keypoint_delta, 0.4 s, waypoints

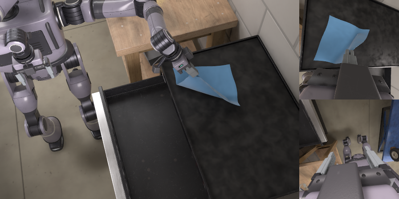R -465 1047 717, 0 100 0, -96 0 -27, 94. L 110 1093 749, 56 82 -8, 16 -20 -97, 2. Camera 2187, -4 86 50, 100 5 0

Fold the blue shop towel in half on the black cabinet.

R500500501500499500500499500 L462522568493495468498497459
